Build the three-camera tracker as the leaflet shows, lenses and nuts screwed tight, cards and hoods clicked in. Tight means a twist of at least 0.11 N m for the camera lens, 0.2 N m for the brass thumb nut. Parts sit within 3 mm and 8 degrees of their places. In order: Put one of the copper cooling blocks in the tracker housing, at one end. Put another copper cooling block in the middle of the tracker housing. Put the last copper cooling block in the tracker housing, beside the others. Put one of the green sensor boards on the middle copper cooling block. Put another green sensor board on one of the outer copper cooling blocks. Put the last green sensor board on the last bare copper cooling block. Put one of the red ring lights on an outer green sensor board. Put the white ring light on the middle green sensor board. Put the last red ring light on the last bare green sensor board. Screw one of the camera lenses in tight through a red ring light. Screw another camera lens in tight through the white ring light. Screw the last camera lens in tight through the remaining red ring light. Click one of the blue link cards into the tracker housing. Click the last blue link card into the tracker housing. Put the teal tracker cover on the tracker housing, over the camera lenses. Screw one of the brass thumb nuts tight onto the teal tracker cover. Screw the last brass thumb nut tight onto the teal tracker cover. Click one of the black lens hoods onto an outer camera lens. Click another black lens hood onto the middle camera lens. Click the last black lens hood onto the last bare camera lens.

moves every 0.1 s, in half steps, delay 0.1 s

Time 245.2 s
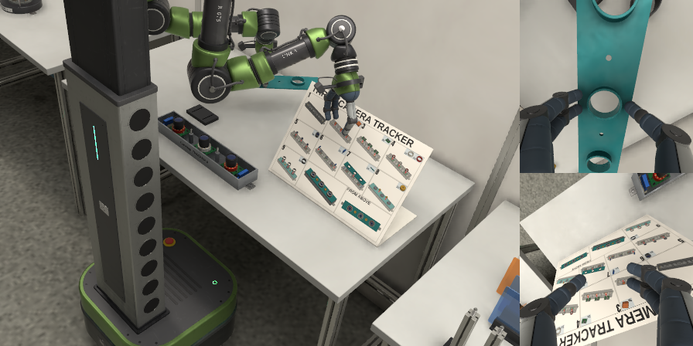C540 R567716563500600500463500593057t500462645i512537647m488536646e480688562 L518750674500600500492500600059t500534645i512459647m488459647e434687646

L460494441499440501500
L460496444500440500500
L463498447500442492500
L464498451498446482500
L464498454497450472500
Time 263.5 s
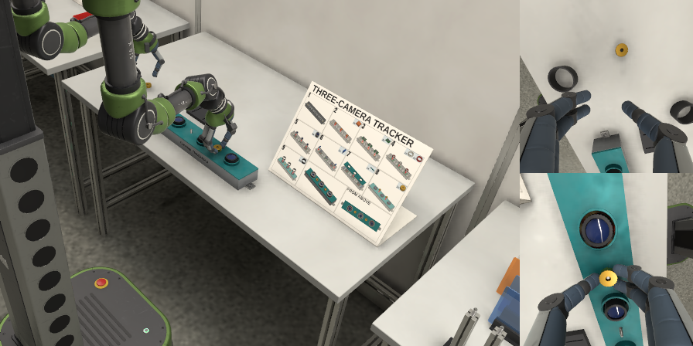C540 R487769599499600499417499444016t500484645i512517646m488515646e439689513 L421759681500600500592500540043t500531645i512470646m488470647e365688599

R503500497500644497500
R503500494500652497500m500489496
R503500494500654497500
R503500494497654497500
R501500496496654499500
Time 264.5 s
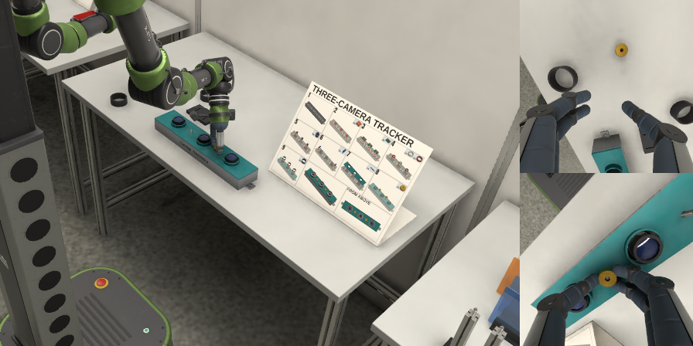C540 R487769598501600502483498599015t500483644i512517645m488514645e451683540 L421759681500600500592500540043t500531645i512470646m488470647e365688598

R496500496500654503500
R497500497497654503500
R496500499499654504500
R497500500499654504500
R497500500500654503500
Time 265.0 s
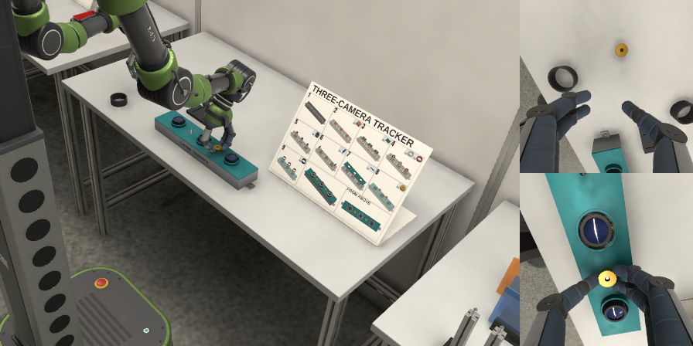C540 R486769598502600501585498553015t500483644i512517645m488514645e456682540 L421759681500600500592500540043t500531645i512470646m488470647e365688598

R497500500500654503500
R499500501503654503500i500488496
R499500501503654503500
R499500501503654503500
R500500503501654501500
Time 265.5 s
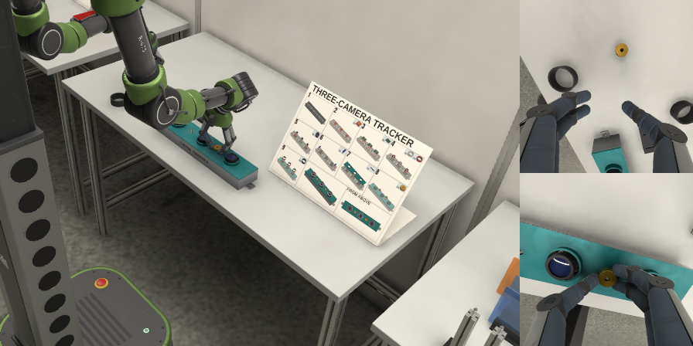C540 R486769598501600499586499449015t500483644i512517645m488514645e451687527 L421759681500600500592500540043t500531645i512470646m488470647e365688598

R501500501503652500500
R501500501503648500500
R501500501504632499500
R501500501504612499500
R501498501504574499500 L501498499
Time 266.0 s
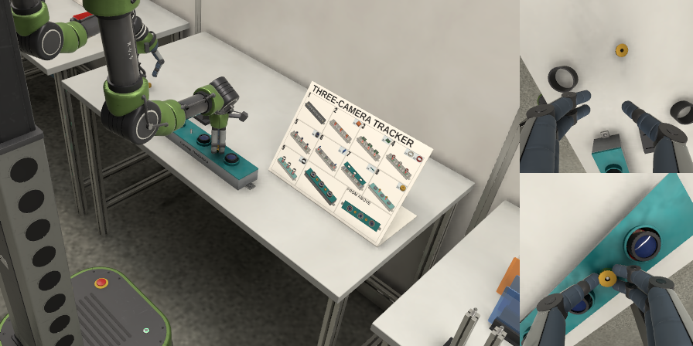C540 R486769599499600498510498401015t500483644i512517645m488514645e441689514 L421759681500600500592500540043t500531645i512470646m488470647e365688598

R501498501504540499500
hold
hold
hold
hold
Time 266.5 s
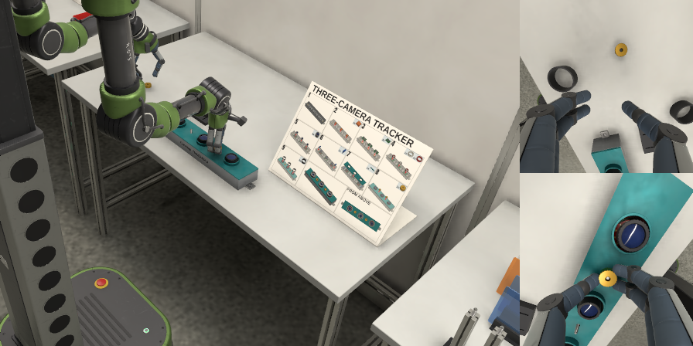C540 R486769599499600500477500403015t500483644i512517645m488515645e439689511 L421759681500600500592500540043t500531645i512470646m488470647e365688599

R501498499501496499500t500509497i500493498m500494498
R503498497501488499500t500501500i500499500m500499500
R503498494500462500500t500499500i500501500m500501500
R501498496500432500500t500497500i500502500m500502500
R501498496500398500500t500497500i500503500m500503500
R500496497500372500500i500502500
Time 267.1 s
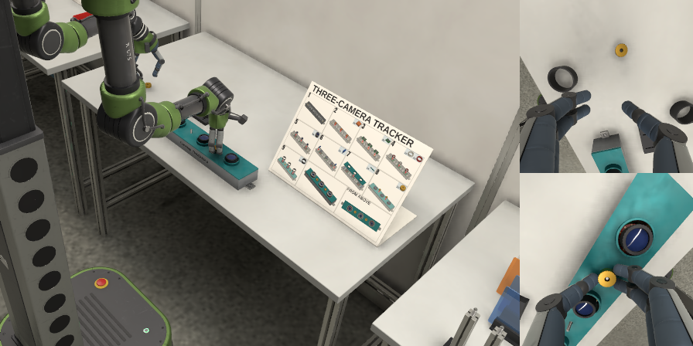C540 R486769599500600500489500401019t500481645i512518646m488516646e439689512 L421759681500600500592500540043t500531645i512470646m488470647e365688599

R497496500501356501500m500502500
R497496500503350503500t500500499
R499496501503350503500
R497496500500350503500
R499496499500348503500t500501500
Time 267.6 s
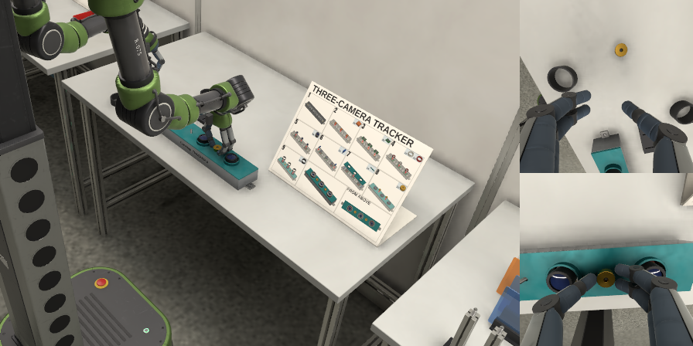C540 R487769598501600499573499431025t500478645i512520646m488519646e448687523 L421759681500600500592500540043t500531645i512470646m488470647e365688598

R497496497499348501500
R499496496497350503500
R499498496497350500500
R499498496499350499500
R499498496501350496500
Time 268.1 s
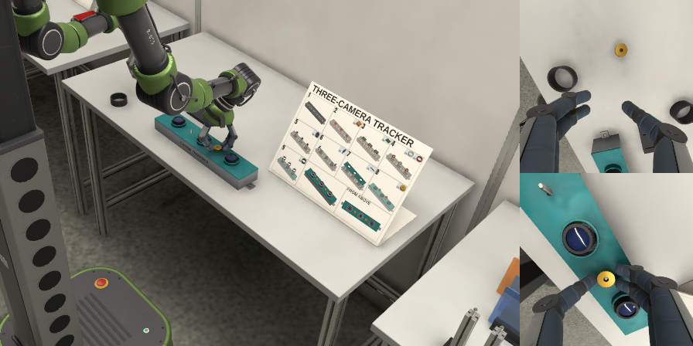C540 R487769598501600501591499541024t500478645i512520646m488519646e456683537 L421759681500600500592500540043t500531645i512470646m488470647e365688598

R499496496499350499500
R500496497494348500500
R500498497493348499500m500502500
R501498499496348499500t500499500i500501500
R500498497497350497500m500502500
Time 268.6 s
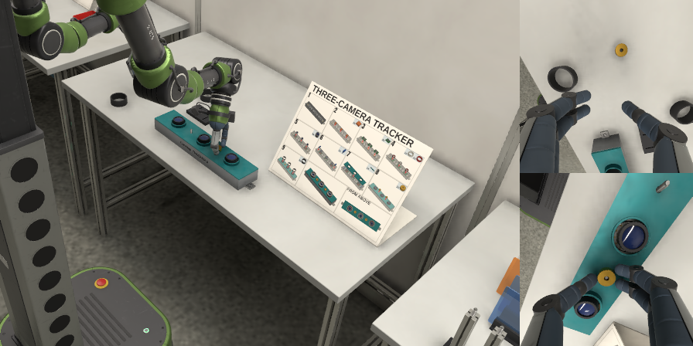C540 R487769598500600502507498600024t500479645i512520646m488520646e453682542 L421759681500600500592500540043t500531645i512470646m488470647e365688598

R500498497499350499500i500502500
R500498497500350497500t500498501m500501501
R500498497500348497500i500501501
R500498497500348497500i500501501m500501501
R499498499501348499500m500501500
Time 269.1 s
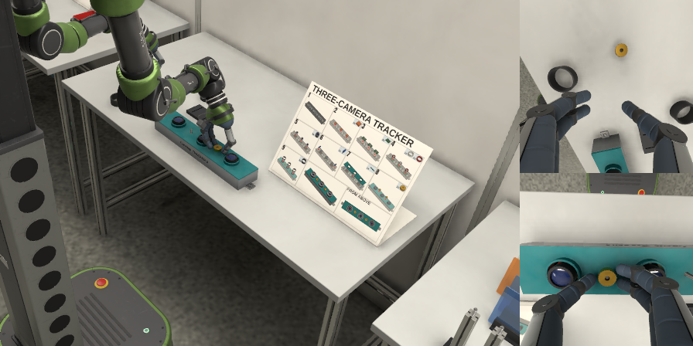C540 R487769598499600500416499554028t500477645i512522646m488522647e445687530 L421759681500600500592500540043t500531645i512470646m488470647e365688598

R500498500501352499500
R500498500504356499500
R500498500506370497500
R500498500506390497500
R501498501506428497500
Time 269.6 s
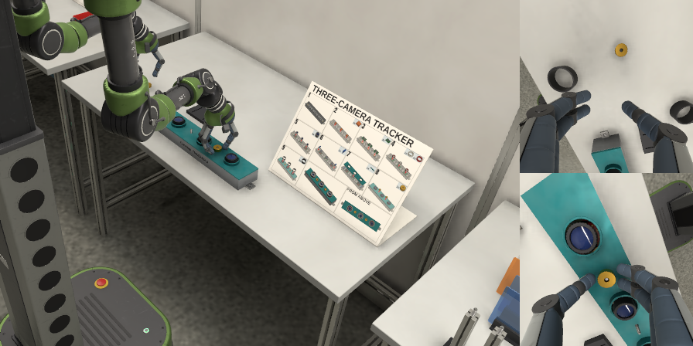C540 R487769598499600498411498454030t500476645i512523647m488523647e440689515 L421759681500600500592500540043t500531645i512470646m488470647e365688599

R501498501504462499500
hold
hold
hold
hold
